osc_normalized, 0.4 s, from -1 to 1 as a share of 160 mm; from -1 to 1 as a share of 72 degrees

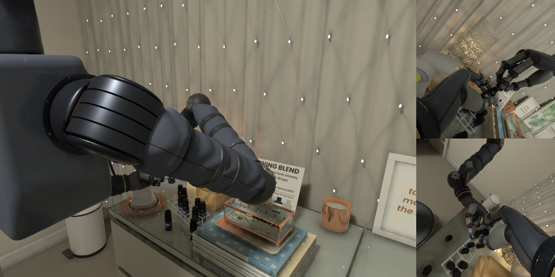R 443 40 226, 1 0 -100, -10 99 0, 11, tips 15 33 124, 24 56 125, 5 61 125, -10 43 56, -22 42 51. L 441 50 173, 43 -90 -2, -90 -43 -1, 18, tips 15 -30 124, 24 -63 125, 7 -64 125, -10 -43 56, -22 -42 51. Base. Camera -145 -527 545, 78 55 -28, 57 -82 -1

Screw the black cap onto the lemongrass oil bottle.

[-0.005, -0.006, -0.011, 0.000, 0.000, 0.000, 1.00, -0.005, -0.045, 0.023, 0.006, 0.024, 0.016, 0.002, 0.020, 0.012, 0.000, 0.000, 0.000, 0.000, 0.000, 0.000, 0.000, 0.000, 0.000, 0.000, 0.000, 0.000, 0.94, 0.000, 0.000, 0.000, 0.000, 0.000, 0.000, 0.000, 0.000, 0.000, 0.000, 0.000, 0.000, 0.000, 0.000, 0.000, 0.000, 0.000, 0.000]
